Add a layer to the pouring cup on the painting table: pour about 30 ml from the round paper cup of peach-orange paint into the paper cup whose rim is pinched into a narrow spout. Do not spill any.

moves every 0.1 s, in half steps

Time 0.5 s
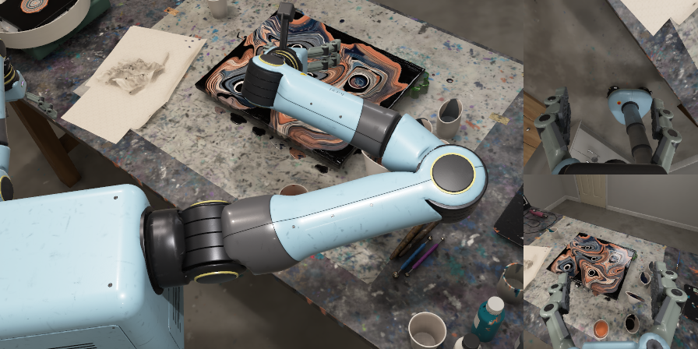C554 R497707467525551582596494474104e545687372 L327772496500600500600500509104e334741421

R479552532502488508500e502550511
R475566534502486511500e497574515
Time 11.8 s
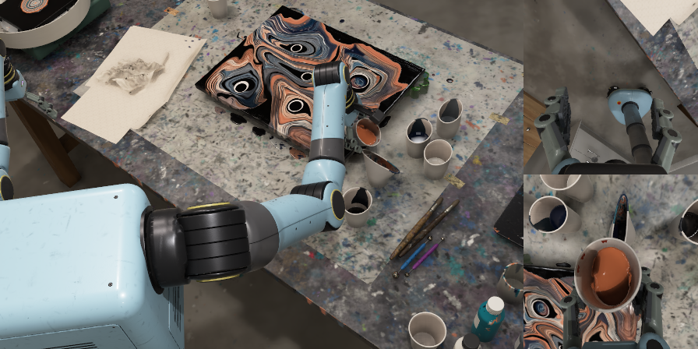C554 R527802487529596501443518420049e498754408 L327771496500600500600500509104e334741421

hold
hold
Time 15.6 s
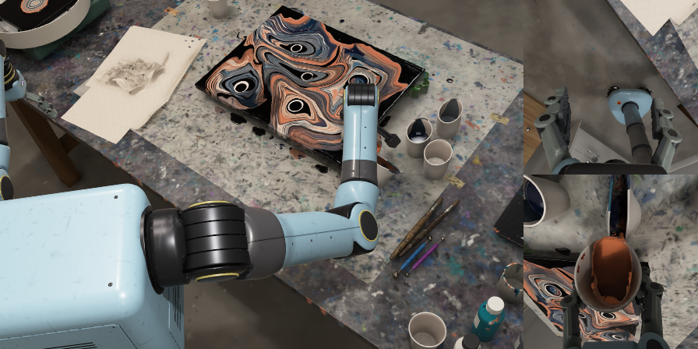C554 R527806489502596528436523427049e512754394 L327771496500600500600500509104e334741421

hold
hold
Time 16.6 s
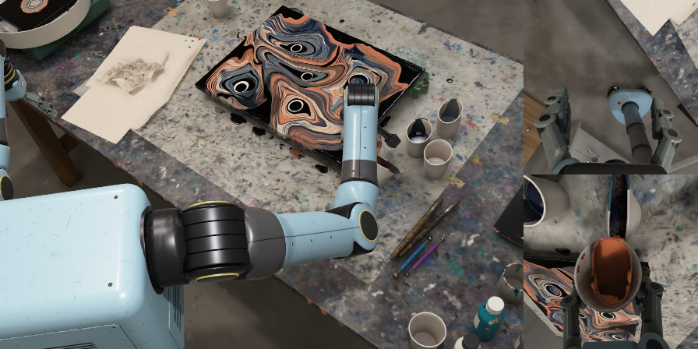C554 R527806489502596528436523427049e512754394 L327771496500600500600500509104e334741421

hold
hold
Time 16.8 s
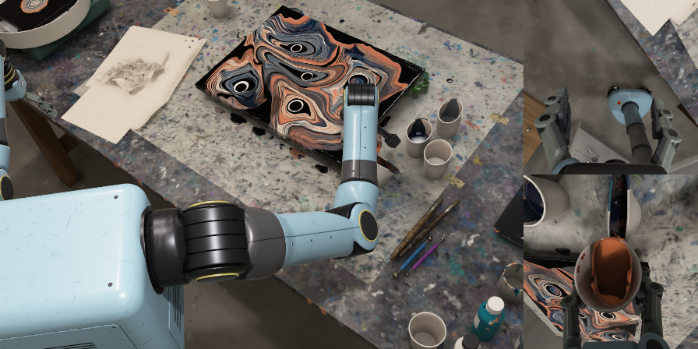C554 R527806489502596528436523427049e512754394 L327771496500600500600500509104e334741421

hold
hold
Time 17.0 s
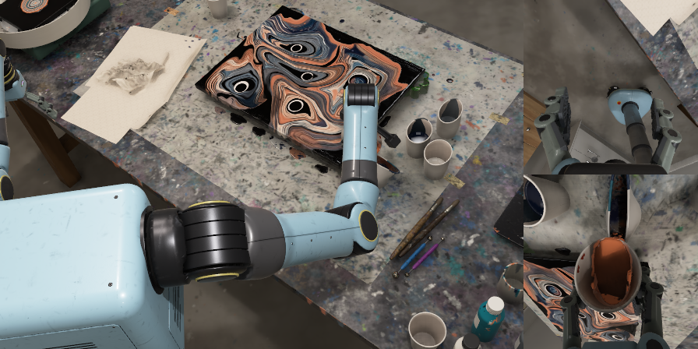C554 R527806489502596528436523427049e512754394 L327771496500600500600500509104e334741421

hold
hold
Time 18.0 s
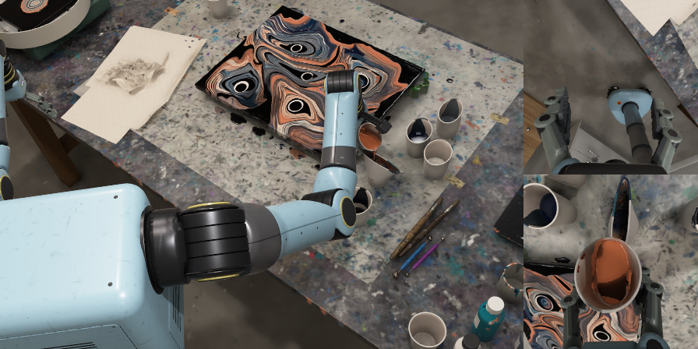C554 R527805488520597510441520422049e502755404 L327771496500600500600500509104e334741421

R499494497490500489500
hold
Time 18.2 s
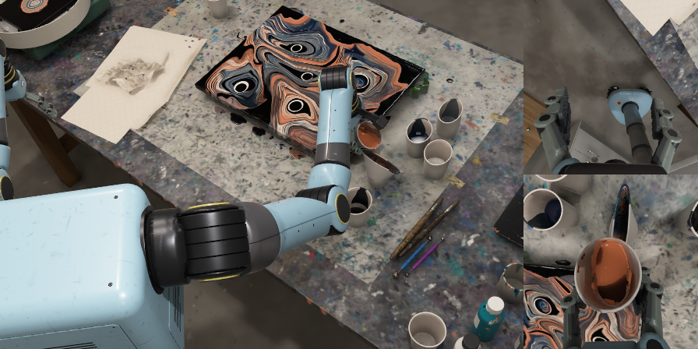C554 R527805488524597507442520421049e500755406 L327771496500600500600500509104e334741421

hold
hold
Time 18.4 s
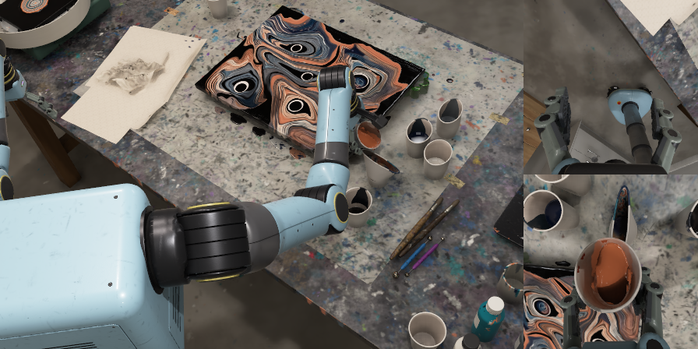C554 R527805488525597506442520421049e500755407 L327771496500600500600500509104e334741421

hold
hold
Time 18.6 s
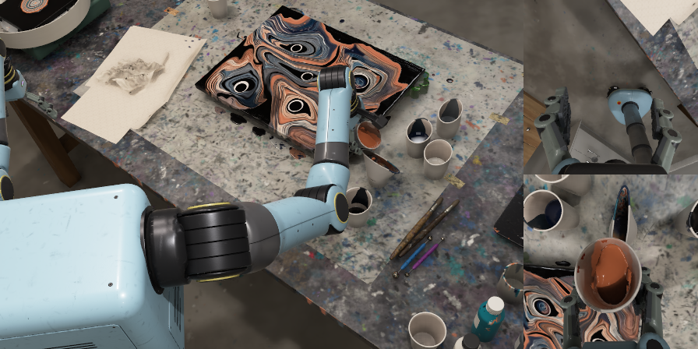C554 R527805488525597506442520421049e500755407 L327771496500600500600500509104e334741421

hold
hold
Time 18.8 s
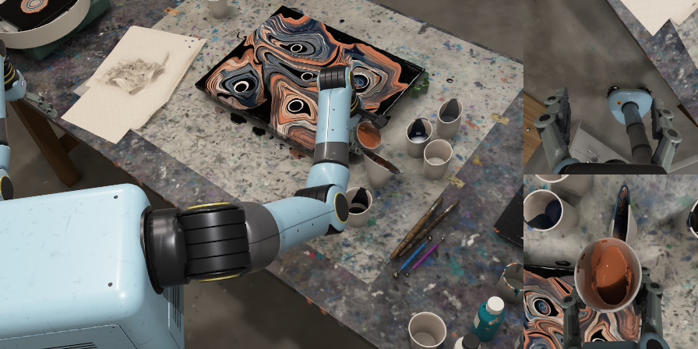C554 R527805488525597506442520421049e500755407 L327771496500600500600500509104e334741421

hold
hold
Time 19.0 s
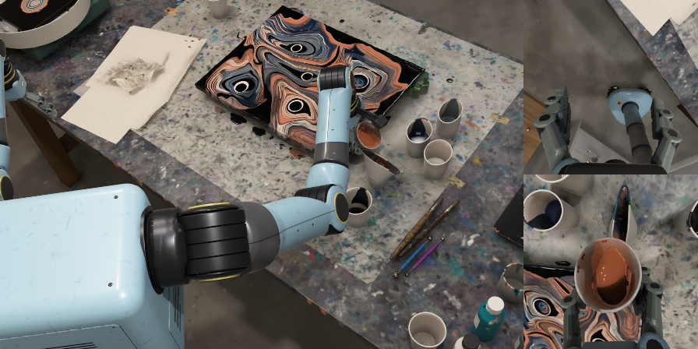C554 R527805488525597506442520421049e500755407 L327771496500600500600500509104e334741421

hold
hold
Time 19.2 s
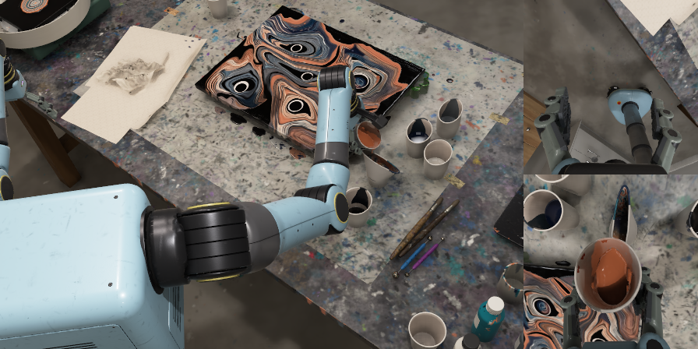C554 R527805488525597506442520421049e500755407 L327771496500600500600500509104e334741421

hold
hold
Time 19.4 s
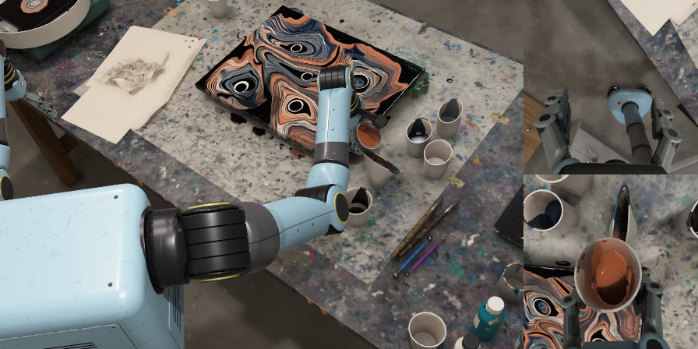C554 R527805488525597506442520421049e500755407 L327771496500600500600500509104e334741421

hold
hold
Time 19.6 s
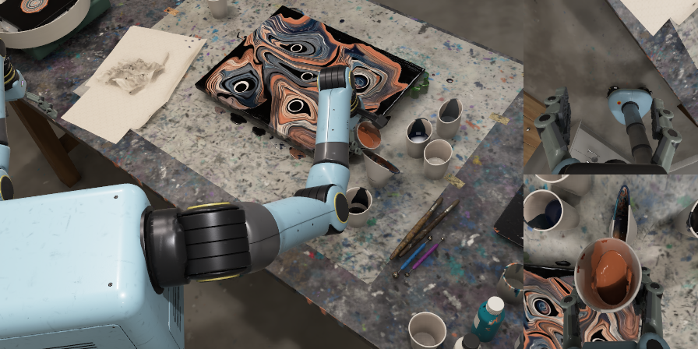C554 R527805488525597506442520421049e500755407 L327771496500600500600500509104e334741421

hold
R497496491
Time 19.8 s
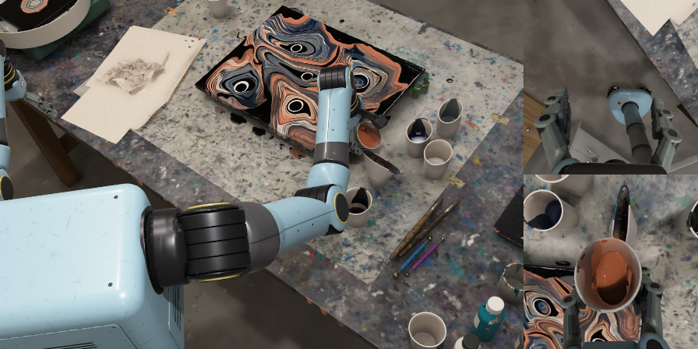C554 R527805488525597506442520421049e500755407 L327771496500600500600500509104e334741421

R491490477
R485486457500496496500
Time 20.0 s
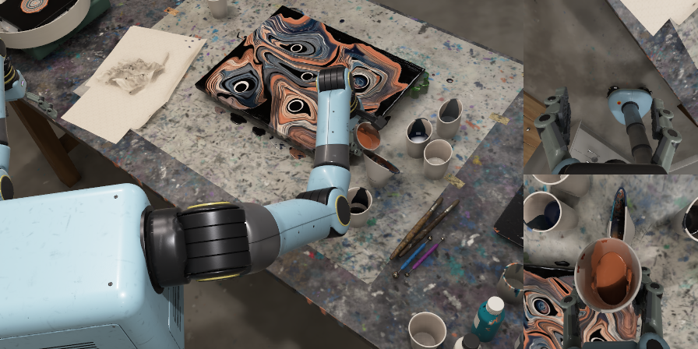C554 R527804487525597506442520421049e501756404 L327772496500600500600500509104e334741421

R480484442499492490500
R480488439499486480500
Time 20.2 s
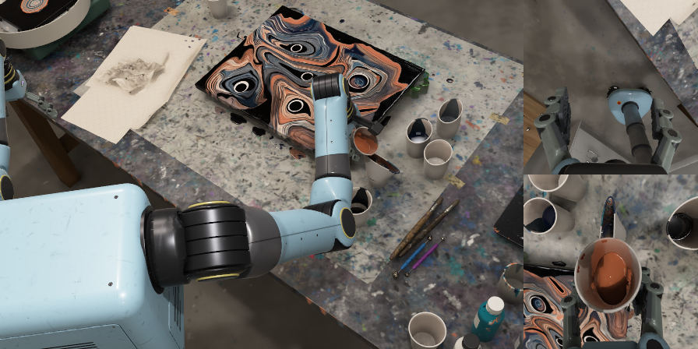C554 R524802480528596507445522420049e503759398 L327771496500600500600500509104e334741421

R482492443496482473500
R484496451495478471500
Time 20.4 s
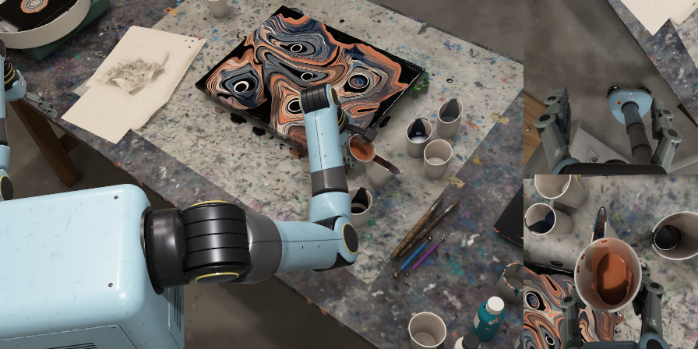C554 R523802476535593509451526417049e502763391 L327771496500600500600500509104e334741421

R487496458495476471500
R485498464495476471500
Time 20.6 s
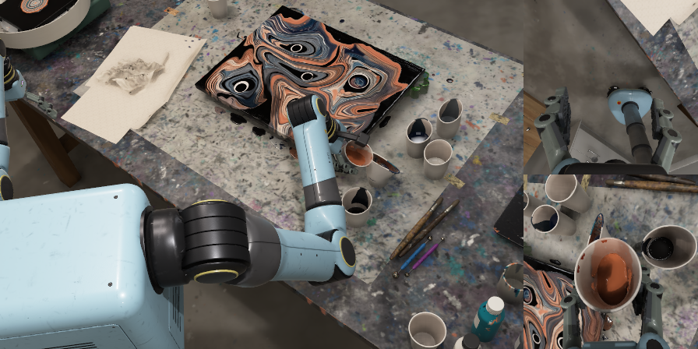C554 R521801471544589511461529413049e500766386 L327771496500600500600500509104e334741421

R485498469495474471500
R482498472495472471500
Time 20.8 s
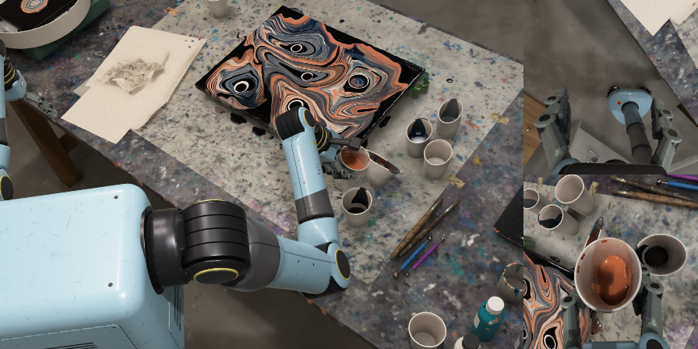C554 R519801466554583515476532408049e497769381 L327771496500600500600500509104e334741421

R480498475494472472500
R478498479495472475500
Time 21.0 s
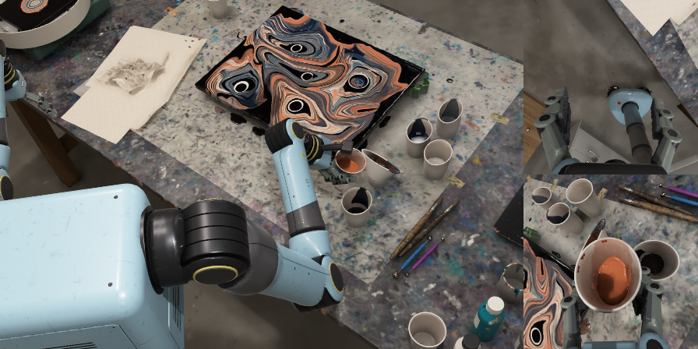C554 R517801464560578519489532406049e493772376 L327771496500600500600500509104e334741421

R479496481495470475500
R477496485494470477500
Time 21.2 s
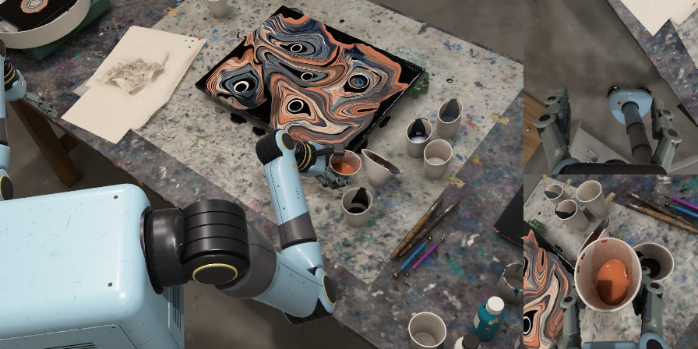C554 R515800462564574523499531405049e490775371 L327771496500600500600500509104e334741421

R474498485493470478500
R473498487493468478500
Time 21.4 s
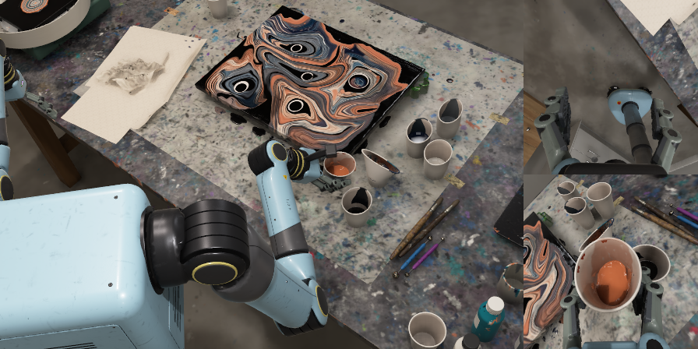C554 R512800460567568530516526405049e486777366 L327771496500600500600500509104e334741421

R473498490493466481500
R472498491494466484500
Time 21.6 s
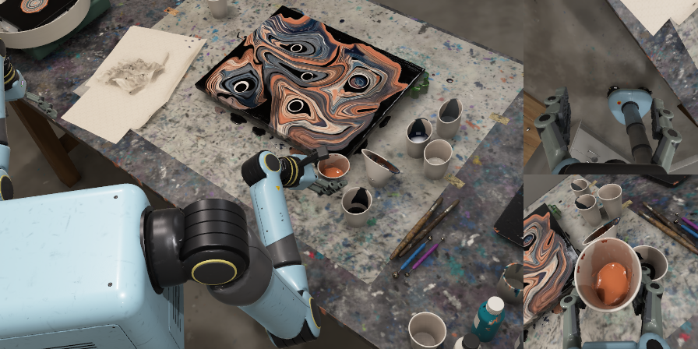C554 R509800459568564537529522407049e482778361 L327771496500600500600500509104e334741421

R471500493494466484500
R468500494494466484500
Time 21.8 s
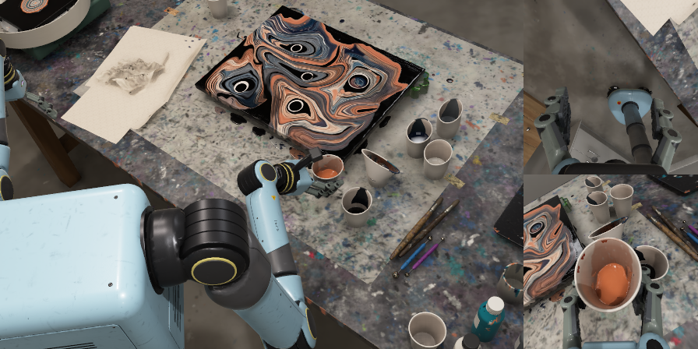C554 R507800459567562542539519410049e480779356 L327771496500600500600500509104e334741421

R467498495493464486500
R466500494493464488500
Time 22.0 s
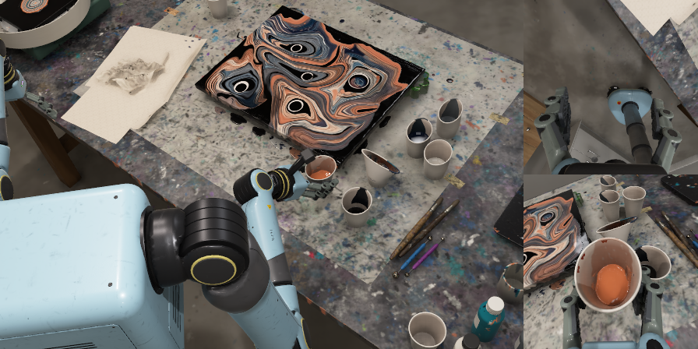C554 R502800458564558550554512417049e478779352 L327771496500600500600500509104e334741421

R466504494494462491500
R464510496493462493500
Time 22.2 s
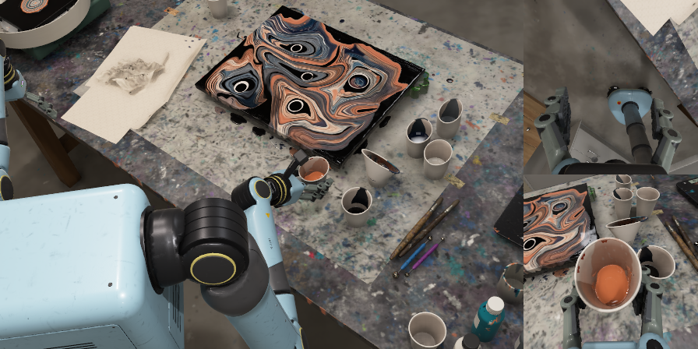C554 R499800458559557557566508425049e477778347 L327771496500600500600500509104e334741421

R466512497494462494500
R467520495498462496500
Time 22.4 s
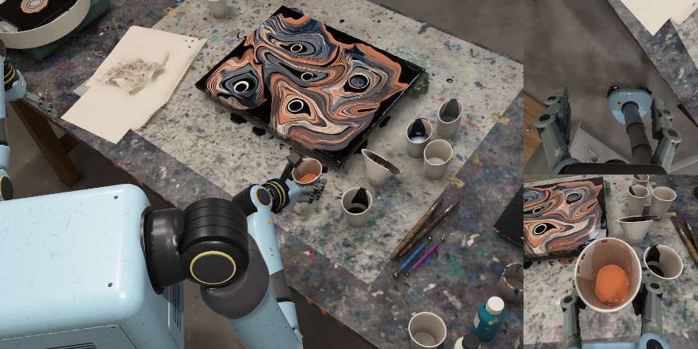C554 R496801457554558562573505432049e478778343 L327771496500600500600500509104e334741421

R467526495500460500500
R471532498500460500500
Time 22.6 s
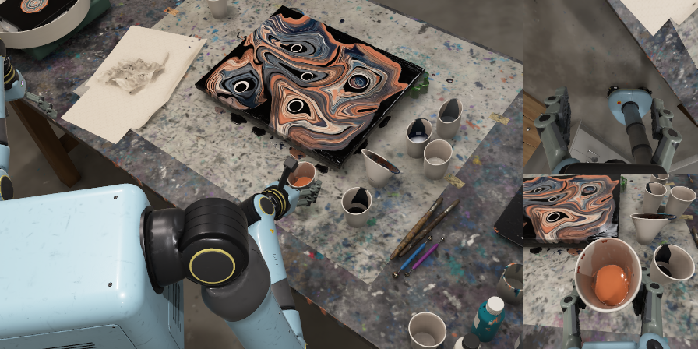C554 R491804457543557570584503446049e480776339 L327771496500600500600500509104e334741421

R473538497499460502500
R478546498501460503500
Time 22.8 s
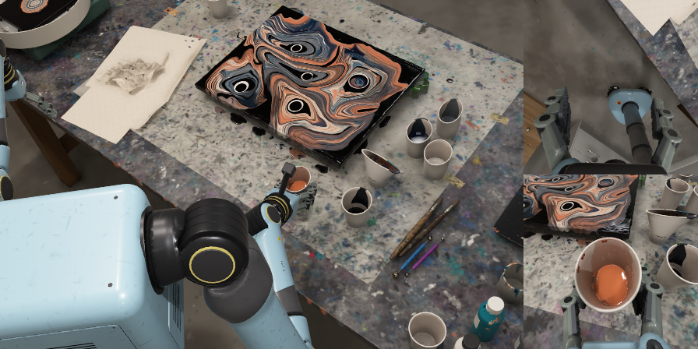C554 R489807457535557574590503456049e484774336 L327771496500600500600500509104e334741421

R481552497501462503500
R485556497499468502500
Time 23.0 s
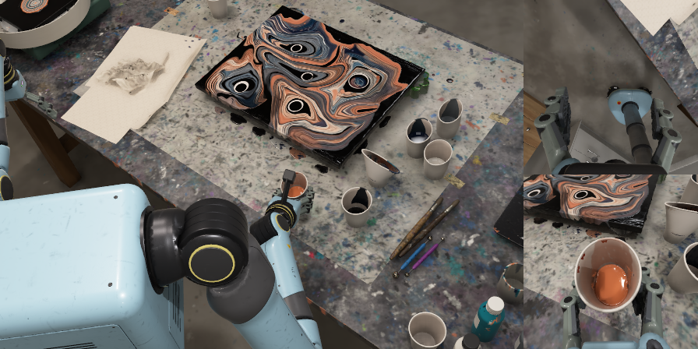C554 R486814457521557579596504472049e489772334 L327771496500600500600500509104e334741421

R491554499499476502500
R497546498500484500500
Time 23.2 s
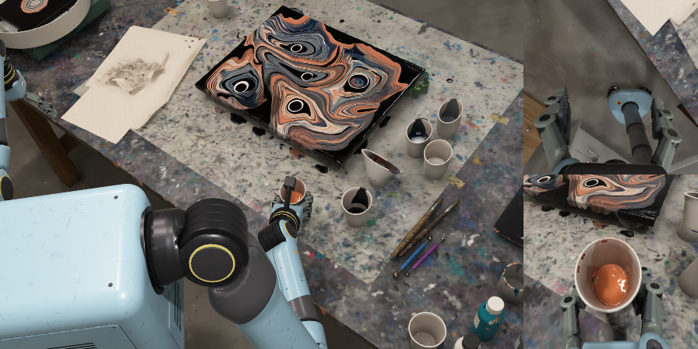C554 R485820457513557581598504481049e490771333 L327771496500600500600500509104e334741421

R499534497500492500500
R499520497
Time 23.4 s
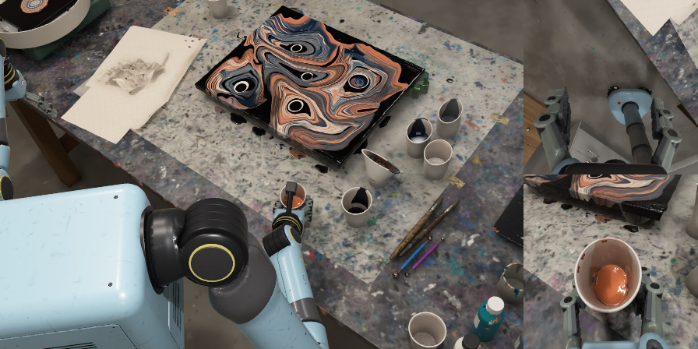C554 R485824456511557582599504485049e490771334 L327771496500600500600500509104e334741421

R500512500
hold
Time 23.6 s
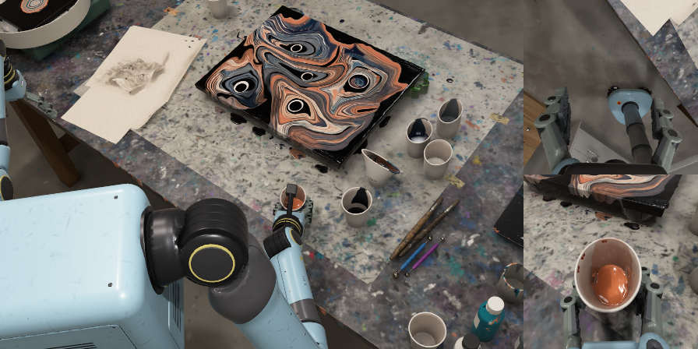C554 R485825456510557582599504485049e490772334 L327771496500600500600500509104e334741421

hold
hold
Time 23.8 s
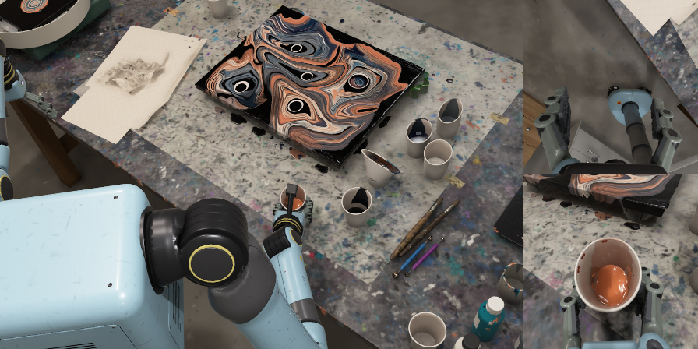C554 R485825456510557582599504485049e490772334 L327771496500600500600500509104e334741421

hold
hold
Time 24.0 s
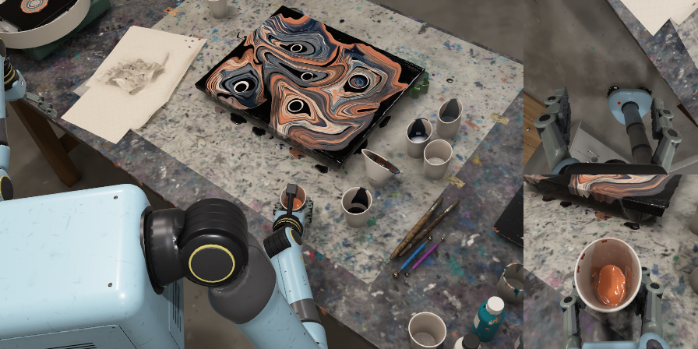C554 R485825456510557582599504485049e490772334 L327771496500600500600500509104e334741421

R501502498500500500537
hold
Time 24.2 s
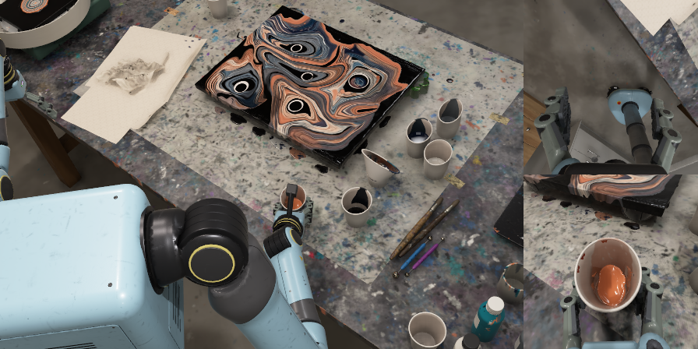C554 R485825456510557582599504485049e490772334 L327771496500600500600500509104e334741421

hold
hold
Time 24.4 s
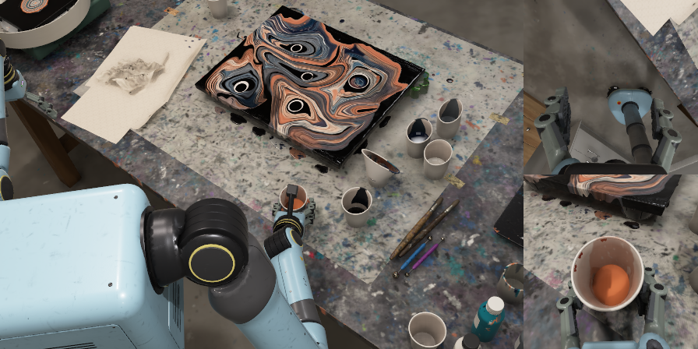C554 R485825456510557582599504485069e490772334 L327771496500600500600500509104e334741421

hold
hold
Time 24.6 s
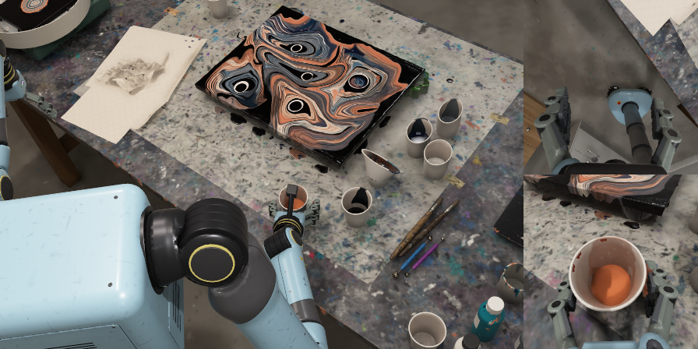C554 R485825456510557581599504485087e490772334 L327771496500600500600500509104e334741421

R499496497
R498490489
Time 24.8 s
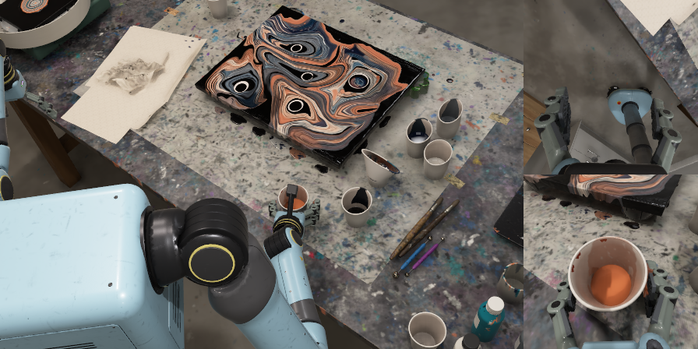C554 R485825456510557582599504485088e490772334 L327771496500600500600500509104e334741421

R496480476500500500503
R496466459
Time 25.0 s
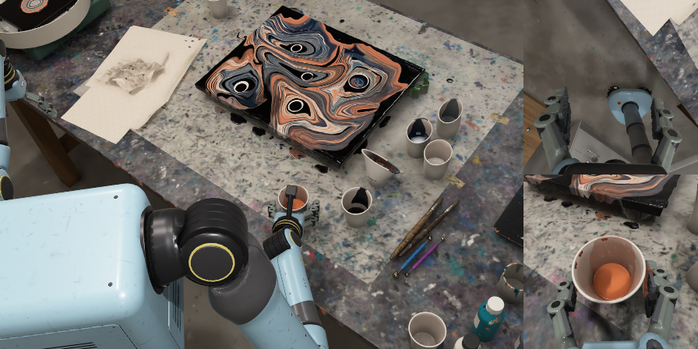C554 R484824455510557581599504485088e491771331 L327771496500600500600500509104e334741421

R495452449500500500504
R493436441
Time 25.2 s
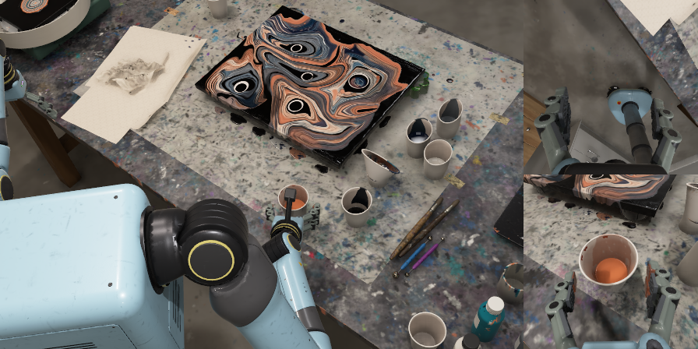C554 R484818448510557581599504485094e494767326 L327771496500600500600500509104e334741421

R492428442
R494430451
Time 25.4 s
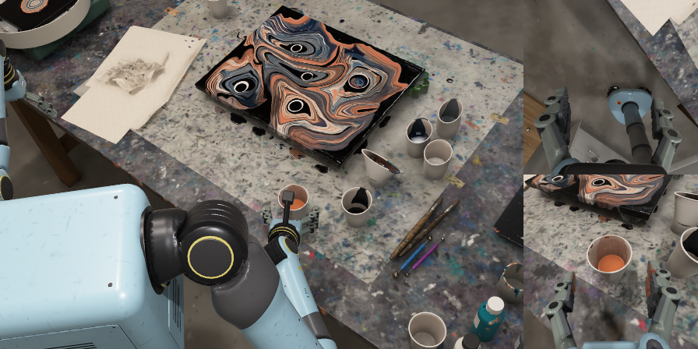C554 R483812443510557581599504485094e498762320 L327771496500600500600500509104e334741421

R495442463
R498460477
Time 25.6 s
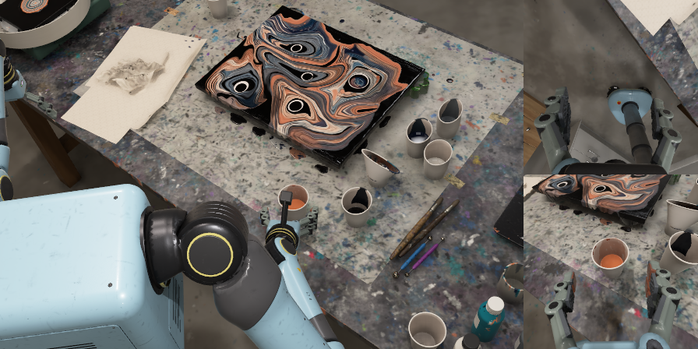C554 R482804438510558581599504485094e503757318 L327771496500600500600500509104e334741421

R499476487500500500506
hold
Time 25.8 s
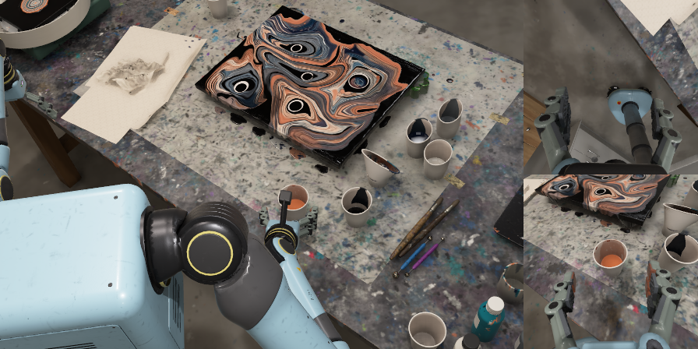C554 R482802436510558581599504485094e505755317 L327771496500600500600500509104e334741421

R498496499
R500498500501500498497
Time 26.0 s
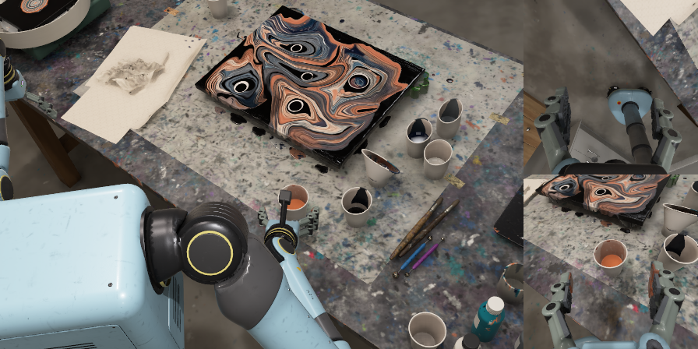C554 R482801436510558581599504485100e506755317 L327771496500600500600500509104e334741421

hold
hold
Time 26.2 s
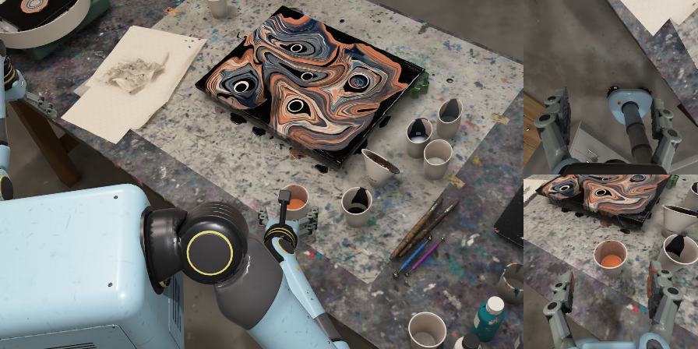C554 R482801436510557581599504485097e505755317 L327771496500600500600500509104e334741421

hold
hold
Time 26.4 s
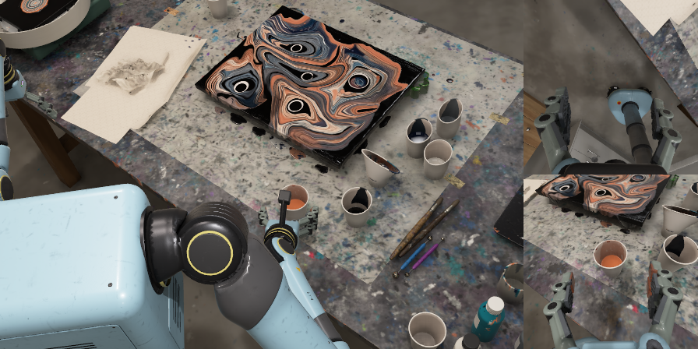C554 R482801436510557581599504485097e505755317 L327771496500600500600500509104e334741421

hold
hold
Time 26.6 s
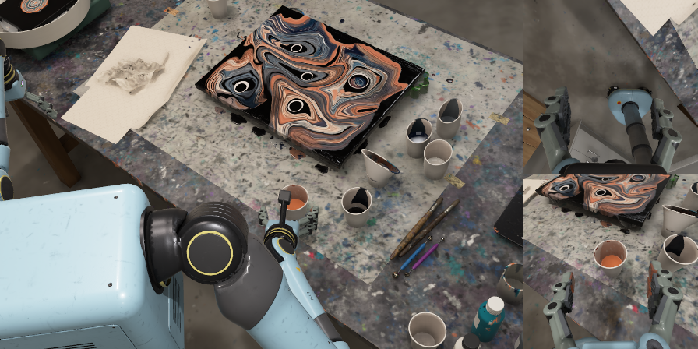C554 R482801436510557581599504485097e505755317 L327771496500600500600500509104e334741421

hold
hold
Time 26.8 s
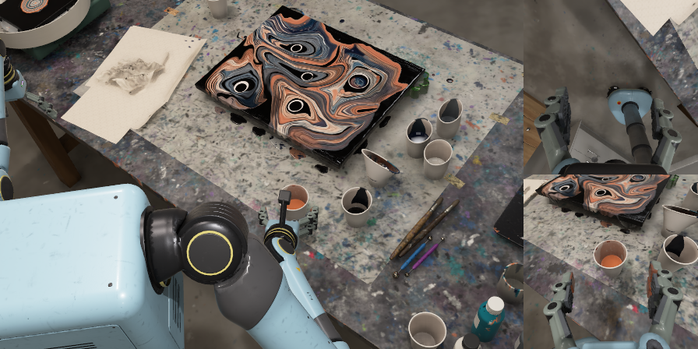C554 R482801436510557581599504485097e505755317 L327771496500600500600500509104e334741421

hold
hold
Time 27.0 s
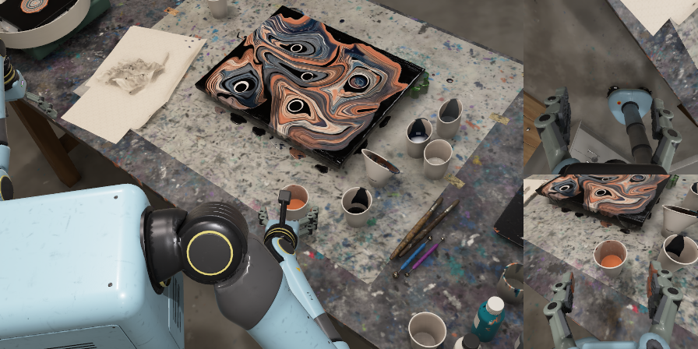C554 R482801436510557581599504485097e505755317 L327771496500600500600500509104e334741421

hold
hold
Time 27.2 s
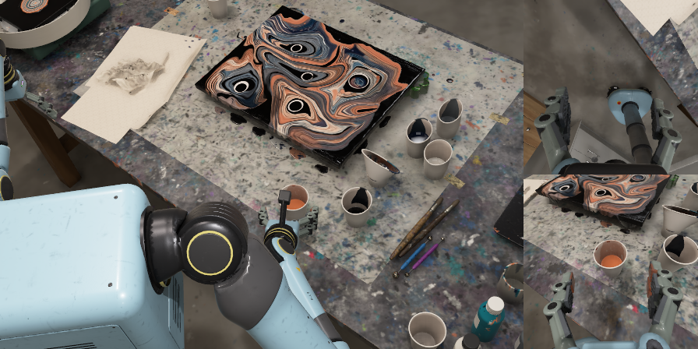C554 R482801436510557581599504485097e505755317 L327771496500600500600500509104e334741421

hold
hold
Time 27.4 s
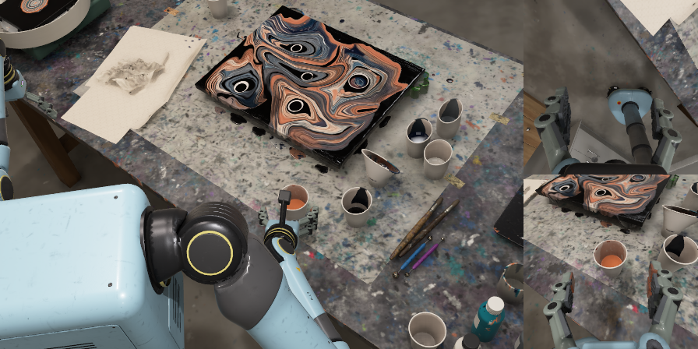C554 R482801436510557581599504485097e505755317 L327771496500600500600500509104e334741421

hold
hold
